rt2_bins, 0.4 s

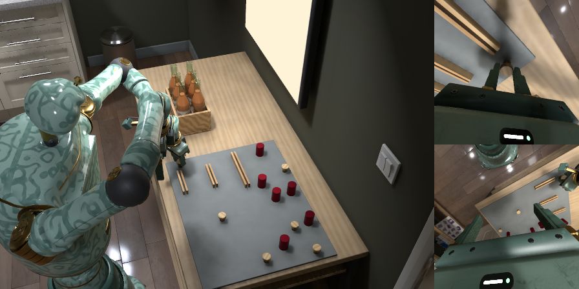R 346 45 1180, 0 0 -100, 0 100 0, 110. L 367 354 863, 13 12 -98, -71 71 0, 29. Base. Camera 499 -908 2161, 1 72 -69, 100 -2 -1

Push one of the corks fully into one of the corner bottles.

0 128 128 128 128 128 128 0 128 128 135 128 129 128 217 128 128 128
